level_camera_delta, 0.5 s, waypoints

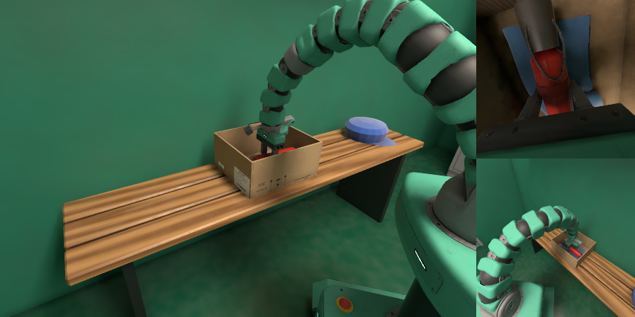R 120 490 875, 0 100 1, -50 -1 87, 51. Camera 542, 1 48 88, 100 -1 0

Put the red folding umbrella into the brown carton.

R500513500500501501490
